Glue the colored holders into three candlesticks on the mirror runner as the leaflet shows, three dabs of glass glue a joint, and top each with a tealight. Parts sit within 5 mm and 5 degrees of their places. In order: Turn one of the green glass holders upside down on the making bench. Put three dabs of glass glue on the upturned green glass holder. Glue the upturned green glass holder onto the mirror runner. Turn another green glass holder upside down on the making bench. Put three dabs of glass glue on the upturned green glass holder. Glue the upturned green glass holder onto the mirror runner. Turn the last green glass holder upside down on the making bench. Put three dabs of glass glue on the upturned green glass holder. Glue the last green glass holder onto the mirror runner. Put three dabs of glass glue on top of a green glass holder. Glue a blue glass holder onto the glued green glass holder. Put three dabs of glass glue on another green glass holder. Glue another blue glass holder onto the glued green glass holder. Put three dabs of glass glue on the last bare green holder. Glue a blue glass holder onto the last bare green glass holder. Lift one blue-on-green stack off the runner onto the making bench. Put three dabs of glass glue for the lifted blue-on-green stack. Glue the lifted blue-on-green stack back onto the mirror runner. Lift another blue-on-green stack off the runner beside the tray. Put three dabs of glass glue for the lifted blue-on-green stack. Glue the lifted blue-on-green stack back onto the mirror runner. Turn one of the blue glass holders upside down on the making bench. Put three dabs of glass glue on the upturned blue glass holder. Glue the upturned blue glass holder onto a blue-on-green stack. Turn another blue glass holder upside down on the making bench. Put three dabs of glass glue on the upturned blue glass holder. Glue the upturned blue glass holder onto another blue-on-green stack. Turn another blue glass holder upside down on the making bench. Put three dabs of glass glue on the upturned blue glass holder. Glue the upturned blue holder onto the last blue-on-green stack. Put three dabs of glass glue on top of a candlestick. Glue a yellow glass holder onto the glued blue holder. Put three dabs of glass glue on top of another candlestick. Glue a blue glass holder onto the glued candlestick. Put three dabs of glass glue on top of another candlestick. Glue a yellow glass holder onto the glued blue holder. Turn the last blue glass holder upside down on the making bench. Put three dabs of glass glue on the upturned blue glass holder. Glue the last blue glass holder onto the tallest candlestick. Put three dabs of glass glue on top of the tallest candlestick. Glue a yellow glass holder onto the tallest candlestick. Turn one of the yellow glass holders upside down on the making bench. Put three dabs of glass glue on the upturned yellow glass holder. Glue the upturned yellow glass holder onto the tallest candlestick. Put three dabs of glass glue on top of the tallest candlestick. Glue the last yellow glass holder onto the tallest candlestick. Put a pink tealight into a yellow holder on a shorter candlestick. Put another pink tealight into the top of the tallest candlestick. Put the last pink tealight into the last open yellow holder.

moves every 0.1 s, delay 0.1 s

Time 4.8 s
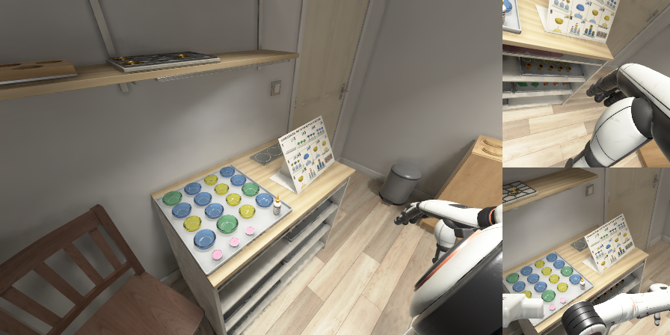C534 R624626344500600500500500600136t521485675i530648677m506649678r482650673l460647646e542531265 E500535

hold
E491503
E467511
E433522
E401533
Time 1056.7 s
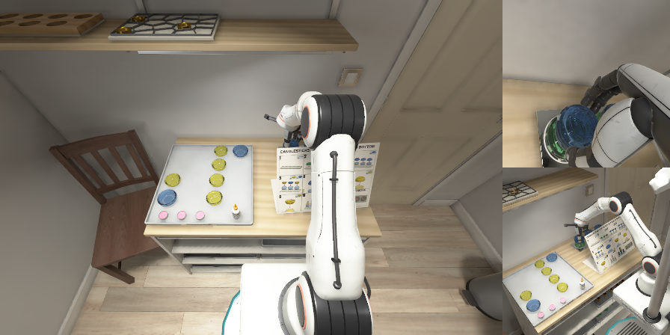C549 R555682450501600501559499580075t522519676i533616678m508614678r485561579l469560572e539558335 E500550

R502504497499510500500
R502504496499509500500
R502504496499502500500
R502504496499494500500
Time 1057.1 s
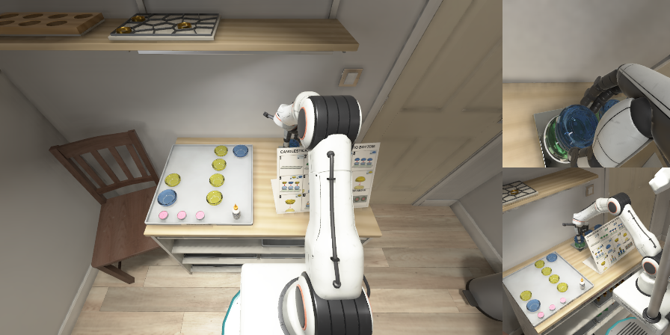C549 R555682449501600501569498573074t519520676i534616678m509615678r485561579l469560572e538559336 E500550

R502504496499489500500
R501504497500489500500
R501504497500493500500
hold
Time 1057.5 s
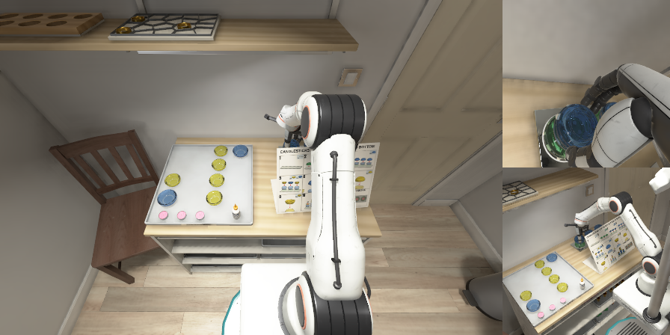C549 R555682449501600501559498580074t522519676i533616678m508614678r485561579l469560572e539558335 E500550

hold
hold
hold
hold
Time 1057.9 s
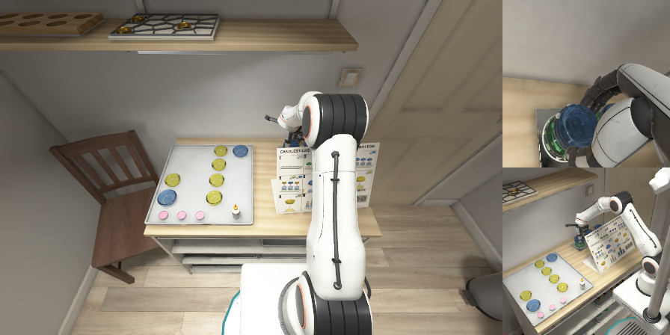C549 R555682449501600501558498582074t522519676i533616678m508614678r485561579l469560572e540558334 E500550

hold
hold
hold
hold
hold
Rt497517498m501492499
hold
hold
hold
hold
hold
hold
hold
hold
hold
hold
hold
hold
hold
hold
hold
hold
hold
hold
hold
hold
hold
hold
hold
hold
hold
hold
Rt496517498i500490500
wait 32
R500503498499500500500t496513499i500493500m501494499
R500503498499501500500t496510499i500494499m501495499
R500502498500502500500t496508499i500495499m501496499
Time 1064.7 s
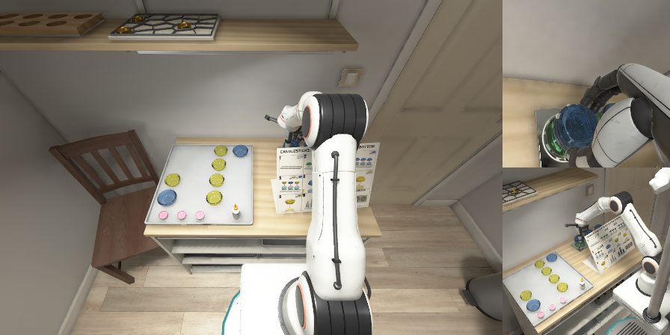C549 R555682449501600501559498581074t521519676i534616678m509614678r485561579l469560572e539558335 E500550

R500501498500502500500t498507500
Ri499496500m500497499
Rt500506500m500497500r500501500
Rt500505500r500500501
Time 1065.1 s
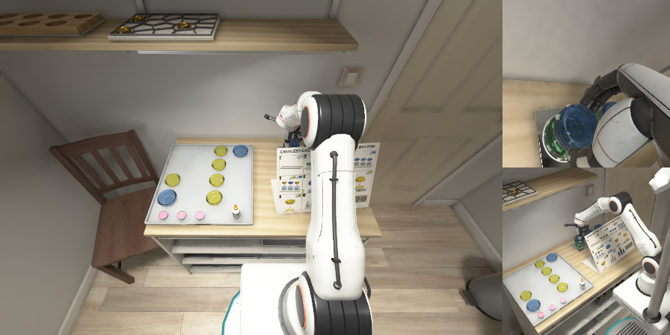C549 R555682449501600501561498579075t519519677i534616678m509615678r485561579l469560572e539558335 E500550

R501501498500500500500t501505500l501499501
Rr500500501l501499502
Rt501504499i499496500r500500501
Rr500500501
Rt501504500r500499501l501499501
hold
